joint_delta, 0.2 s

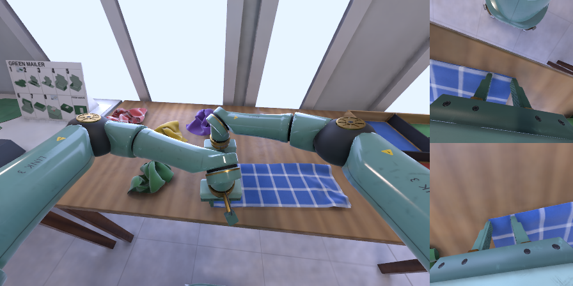R joints 97 1 -104 66 -113 90 32, 542 19 15, -5 0 -100, 11 -99 0, 40. L joints 93 14 -103 112 -136 96 78, 390 8 15, 5 0 -100, -11 99 0, 40. Torso joints 238. Base. Head 5 45. Camera 191 7 494, 70 6 -71, 9 -100 0

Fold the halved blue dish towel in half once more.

R496498499495499497499500 L496500497495498496498500 B500500500 E500500
